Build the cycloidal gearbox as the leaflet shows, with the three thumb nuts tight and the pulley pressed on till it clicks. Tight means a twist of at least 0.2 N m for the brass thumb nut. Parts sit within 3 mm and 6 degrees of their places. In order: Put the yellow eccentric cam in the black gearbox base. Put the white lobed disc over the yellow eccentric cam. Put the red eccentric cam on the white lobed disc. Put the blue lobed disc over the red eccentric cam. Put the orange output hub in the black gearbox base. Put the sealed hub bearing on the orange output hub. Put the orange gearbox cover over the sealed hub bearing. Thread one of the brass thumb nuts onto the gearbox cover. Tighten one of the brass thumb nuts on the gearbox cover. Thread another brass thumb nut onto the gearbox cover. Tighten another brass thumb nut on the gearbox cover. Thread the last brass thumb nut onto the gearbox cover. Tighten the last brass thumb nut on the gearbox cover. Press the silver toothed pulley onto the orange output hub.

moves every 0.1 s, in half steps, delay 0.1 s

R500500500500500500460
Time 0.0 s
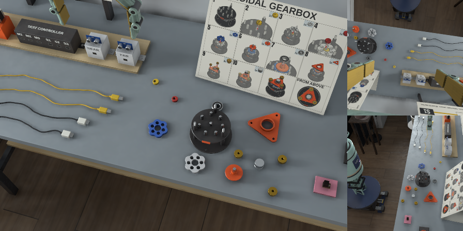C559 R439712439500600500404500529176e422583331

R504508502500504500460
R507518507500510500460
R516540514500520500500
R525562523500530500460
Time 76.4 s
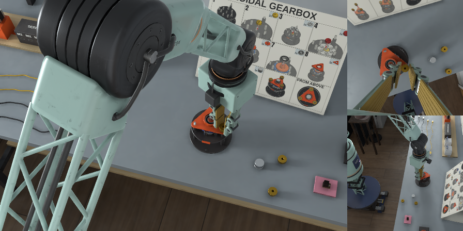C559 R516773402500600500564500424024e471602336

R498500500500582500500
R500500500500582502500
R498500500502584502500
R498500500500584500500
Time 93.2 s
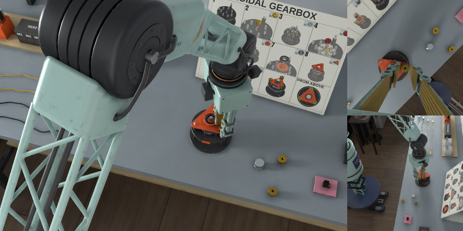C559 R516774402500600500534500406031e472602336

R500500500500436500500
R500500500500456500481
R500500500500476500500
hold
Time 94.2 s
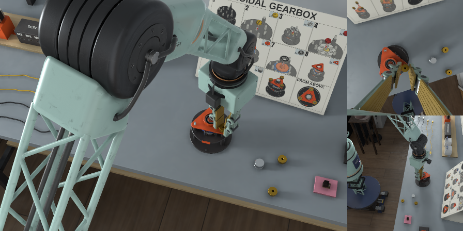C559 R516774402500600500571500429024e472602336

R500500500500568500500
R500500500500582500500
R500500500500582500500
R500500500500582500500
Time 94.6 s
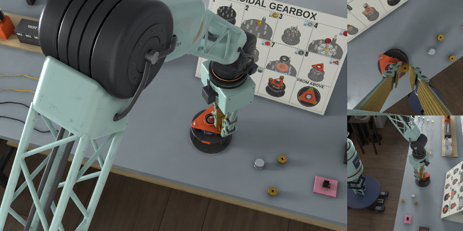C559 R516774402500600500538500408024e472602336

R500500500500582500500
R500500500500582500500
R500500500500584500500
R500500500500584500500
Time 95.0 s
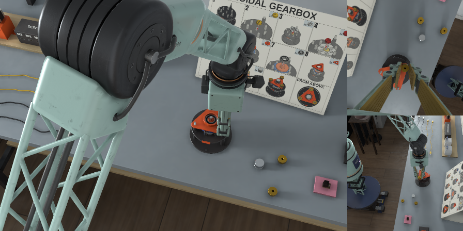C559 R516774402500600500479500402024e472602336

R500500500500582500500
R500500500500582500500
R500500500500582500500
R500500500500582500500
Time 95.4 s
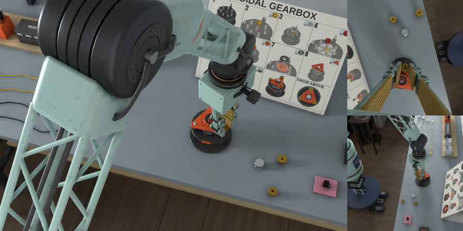C559 R516774402500600500426500433024e471602336

R500500500500582500500
R500500500500582500500
R500500500500582500500
R500500500500584500500
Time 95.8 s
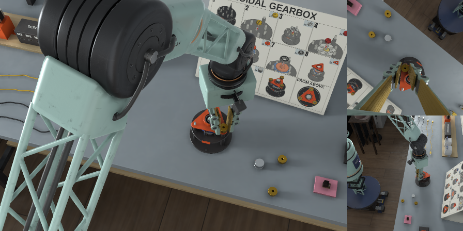C559 R516774402500600500401500487024e471602336

R500500500500584500500
R500500500500582500500
R500500500500582500500
R500500500500582500500
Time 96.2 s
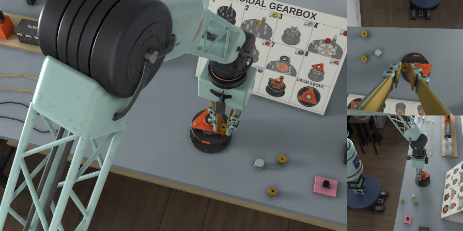C559 R516774402500600500412500547024e471602336

R500500500500582500500
R500500500502582500500
R500500500502584500500
R500500500500584500500
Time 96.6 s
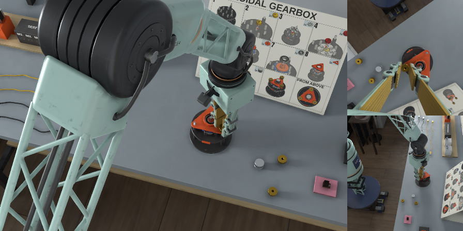C559 R516774402500600500454500589024e471602336

R500500500500582502500
R500500500502582500500
R500500500502582500500
R500500500500582500500
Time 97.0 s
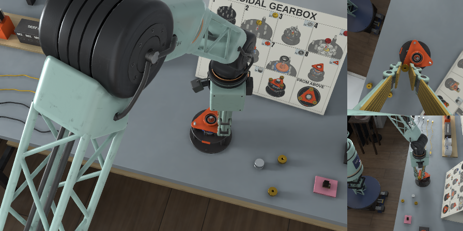C559 R516774402500600500514500599024e472602336

R500500500502582500500
R500500500502582500500
R500500500500584500500
R500500500500584500500
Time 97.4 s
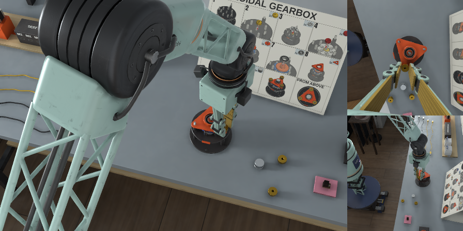C559 R516774402500600500568500573024e472602336

R500500500500582500500
R500500500500582500500
R500502500500582500500
R500502500500582500500
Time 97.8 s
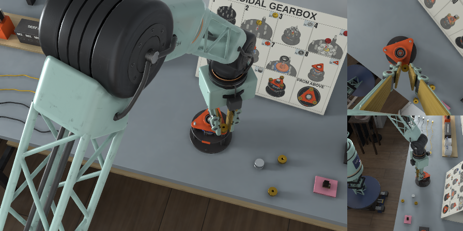C559 R516774402500600500598500521024e472602336

R500502500500572500500
R500502500500556500500
R500500500500534500510
R500500500500514500508
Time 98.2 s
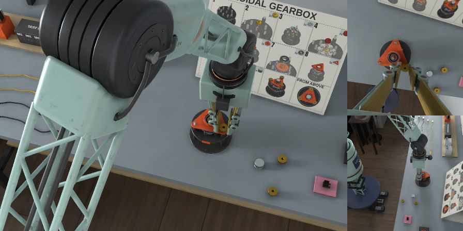C559 R516774402500600500595500469024e472602336

hold
hold
R500500500500482500500
R500500500500450500500
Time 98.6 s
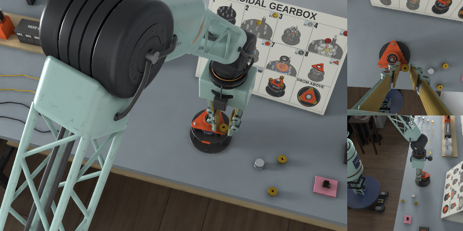C559 R516774402500600500593500463032e472602336

R500500500500424500500
R500500500500416500500
R500500500500416500500
R500500500500418500500
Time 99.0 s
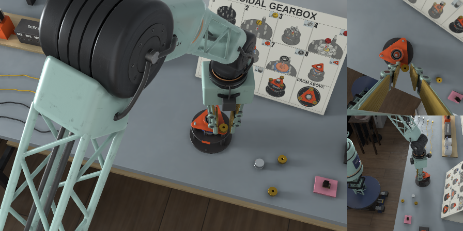C559 R516774402500600500600500509032e472602336

R500500500500418500500
R500500500500418500500
R500500500500418500500
R500500500500418500500
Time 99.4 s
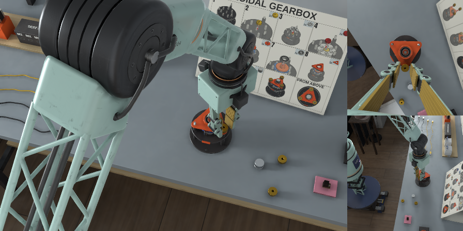C559 R516774402500600500576500565032e472602336

R500500500500418500500
R500500500500416500500
R500498500500416500500
R500498500500418500500
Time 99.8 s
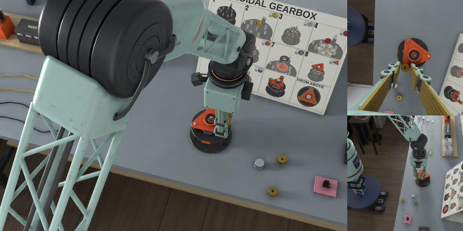C559 R516774402500600500525500597032e471602336

R500500500500418500500
R500500500500418500500
R500500500500418500500
R500500500500420500500
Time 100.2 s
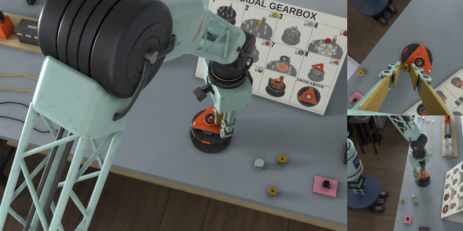C559 R516774402500600500465500594032e471602336

R500500500500436500500
R500500500500456500480
R500500500500476500500
R500500500
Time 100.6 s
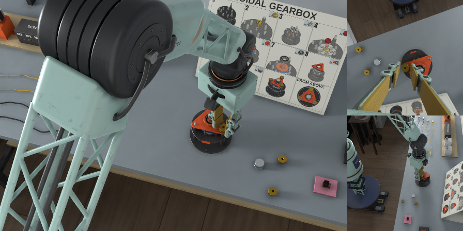C559 R516774402500600500426500567032e471602336

hold
hold
hold
hold
R500500500500534500500
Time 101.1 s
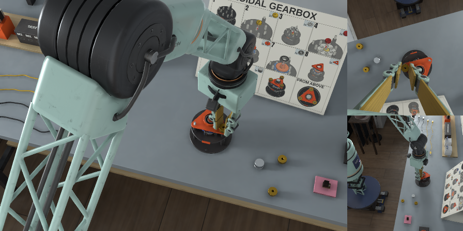C559 R516774402500600500423500564024e471602336

R500500500500568500500
R500500500500584500500
R500500500500582500500
R500500500500582500500
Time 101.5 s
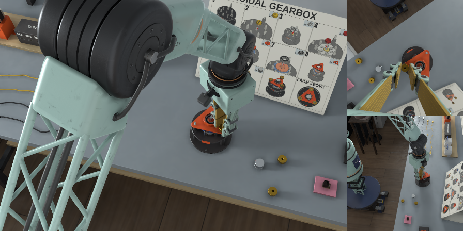C559 R516774402500600500454500589024e471602336

R500500500500582500500
R500500500500584500500
R500500500500584500500
R500500500500582500500
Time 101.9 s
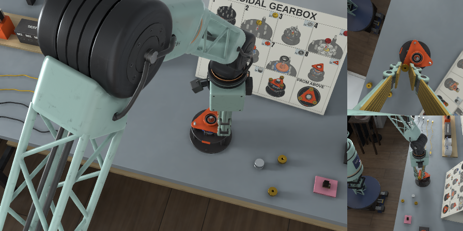C559 R516774402500600500514500599024e471602336

R500500500500582500500
R500500500500582500500
R500500500500584500500
R500500500500584500500
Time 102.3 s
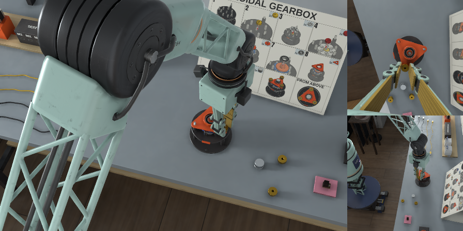C559 R516774402500600500568500573024e471602336

R500500500502584500500
R500500500502578500500
R500500500500550500500
R500500500500520502500
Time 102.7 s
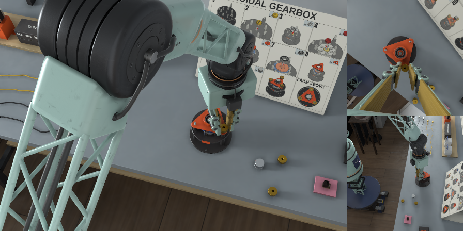C559 R516774402500600501597499523024e471602336

hold
hold
R500500500500530500500
R500500500498560500500
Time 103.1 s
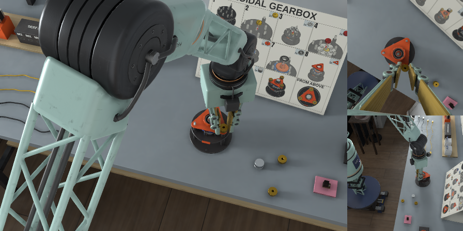C559 R516774402500600501599500515024e472602335

R500500500498574500500
R500500500500568500500
R500500500500544500500
hold
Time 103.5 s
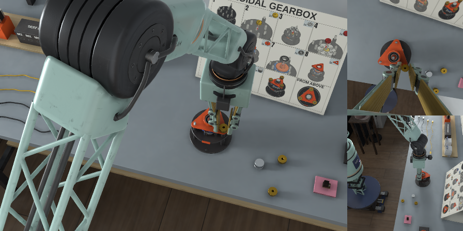C559 R516774402500600500595500470025e472602336

hold
hold
R500500500500502500510
R500500500500502500508
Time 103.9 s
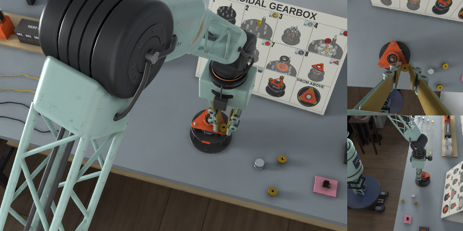C559 R516774402500600500593500463024e472602336

hold
hold
R500492500
R500480500
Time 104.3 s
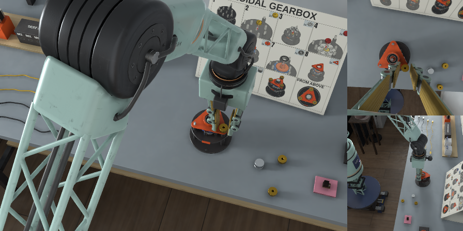C559 R516774402500600500593500463032e472602336

R504466499500484500500
R511458495500458500500
R525464491500438500508
R538482487500430500500
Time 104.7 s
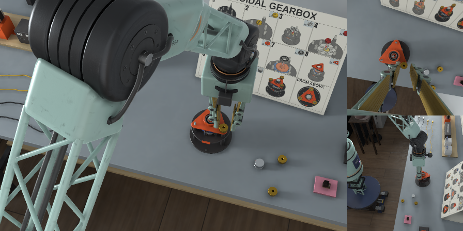C559 R518766401500600500598500482032e470599333

R548504484500426500500
R549516482500424500500
R547520482500424500500
R546524484500426498500
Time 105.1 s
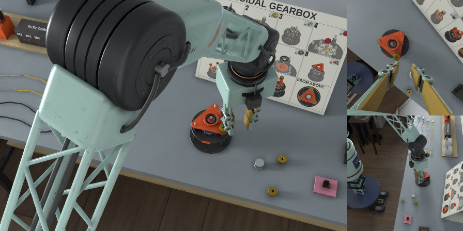C559 R527767398499600500593501535040e475600330

R546524484500426498500
R544526484500424498500
R544528484500424498500
R544526484500426498500
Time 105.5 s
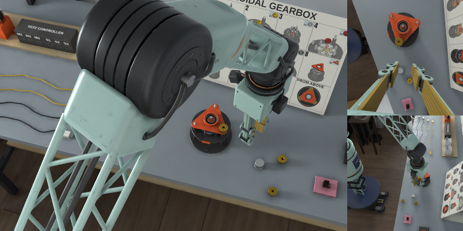C559 R537773394499600500560500580040e482604330

R546524484500426498500
R544526484500424498500
R544526484500424498500
R544526484500426498500
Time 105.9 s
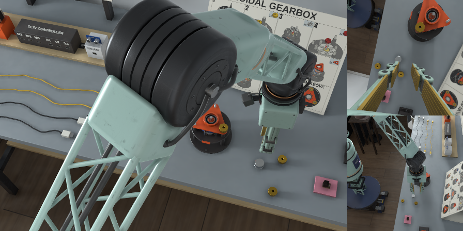C559 R546778391499600500509500600040e490609330

R544528484500426498500
R540532485500424498500
R536536486500424498500
R528538489500434498500
